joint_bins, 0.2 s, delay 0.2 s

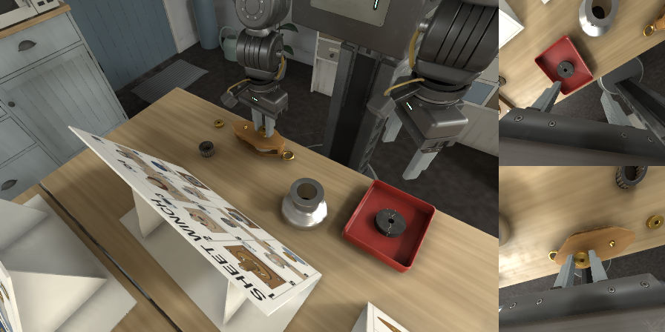R joints 114 -8 -123 102 -51 17 -166, 448 18 68, 0 0 -100, 7 -100 0, 27. L joints 129 48 -121 131 -73 19 131, 411 318 173, 0 0 -100, -61 -79 1, 76. Torso joints 723. Base. Camera 795 387 546, -39 -50 -78, -73 68 -8

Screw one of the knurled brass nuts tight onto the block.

127 127 128 127 128 128 128 0 128 128 128 128 128 128 128 176 128 128 128 128
